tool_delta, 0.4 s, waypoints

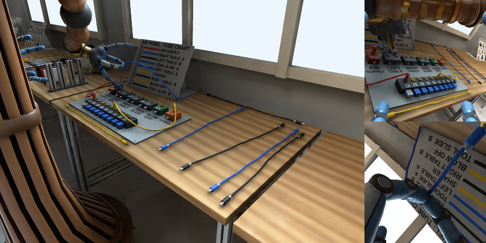R -312 336 1350, 93 37 -3, 3 0 100, 0, tips 0 -9 165, 115 0 177, 0 8 166, -116 0 177. L -664 261 1173, 98 -2 19, 5 -95 -32, 195, tips 0 110 179, 110 0 179, 0 -109 179, -109 0 179. Camera 505, 0 44 90, 100 0 0

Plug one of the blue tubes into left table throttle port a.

R503500499501501501500t500512490i501500499m500483486r499500500 L500500500500500500500t500501500i500500500m500500500r499500500
